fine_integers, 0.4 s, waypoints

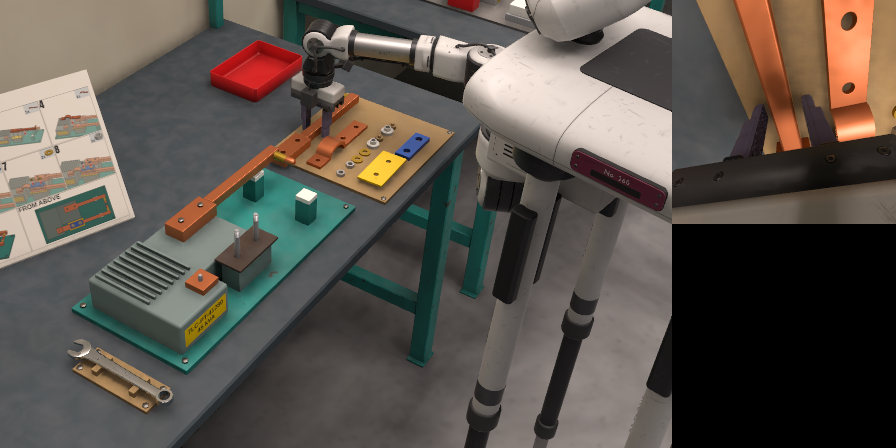R 817 -136 872, 0 1 -100, -98 -18 0, 40. Base. Camera -378 1173 2044, 50 -59 -63, -73 -68 5
81668,-13621,87185,-24047,20107,39,3986,0,0,0

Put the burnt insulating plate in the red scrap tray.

81109,-12670,97168,-24042,20093,8,6986,9,-2,0
